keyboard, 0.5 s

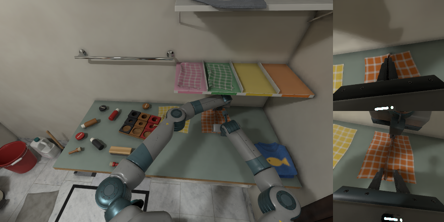R 324 815 644, 6 78 62, 100 0 -9, 38. L 340 817 833, 4 86 52, 100 0 -8, 3. Base. Camera 834, -2 71 71, 100 3 0

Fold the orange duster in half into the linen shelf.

R> f4 s1 L> x2
